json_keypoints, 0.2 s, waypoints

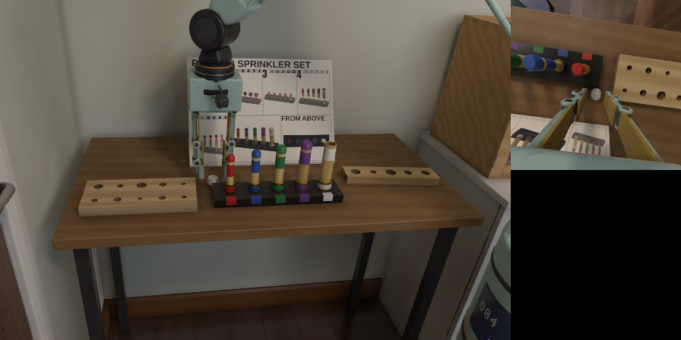R 683 -421 854, 0 0 -100, 100 0 0, 46. Base. Camera 766 509 1368, -18 -86 -48, -98 17 6
{"arm": {"points": [683.6, -421.1, 974.3, 650.7, -421.0, 854.4, 716.3, -420.8, 854.3]}, "base": [0.0, 0.0, 0.000]}

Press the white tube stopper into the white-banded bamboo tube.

{"arm": {"points": [683.6, -421.1, 960.5, 650.8, -421.1, 840.5, 716.4, -420.9, 840.5]}, "base": [-0.1, 0.0, 0.000]}
